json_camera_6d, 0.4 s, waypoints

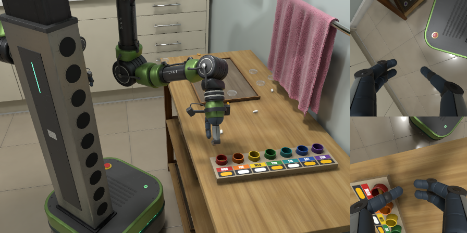R 122 79 1093, 2 83 55, -5 -55 83, 20, tips 0 -19 129, 12 18 131, -12 18 131. L -438 -138 1660, 18 61 77, -42 76 -50, 49, tips 0 34 146, 12 -33 147, -12 -33 147. Base. Camera 1482, -3 -83 -55
{"right": {"position": [0.122, 0.079, 1.093], "rotation": [-0.998, 0.049, -0.028, -0.050, -0.552, 0.832], "gripper": 0.020, "thumb": [0.000, -0.019, 0.129], "index": [0.012, 0.018, 0.131], "middle": [-0.012, 0.018, 0.131]}, "left": {"position": [-0.438, -0.138, 1.660], "rotation": [0.891, 0.234, -0.390, -0.418, 0.759, -0.499], "gripper": 0.049, "thumb": [0.000, 0.034, 0.146], "index": [0.012, -0.033, 0.147], "middle": [-0.012, -0.033, 0.147]}, "base": [0.000, 0.000, 0.000]}

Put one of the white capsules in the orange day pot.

{"right": {"position": [0.140, 0.043, 1.165], "rotation": [-0.840, 0.322, -0.436, -0.541, -0.456, 0.706], "gripper": 0.020, "thumb": [0.000, -0.019, 0.129], "index": [0.012, 0.018, 0.131], "middle": [-0.012, 0.018, 0.130]}, "left": {"position": [-0.438, -0.138, 1.660], "rotation": [0.891, 0.233, -0.391, -0.417, 0.759, -0.500], "gripper": 0.049, "thumb": [0.000, 0.034, 0.146], "index": [0.012, -0.033, 0.147], "middle": [-0.012, -0.033, 0.147]}, "base": [0.000, 0.000, 0.000]}
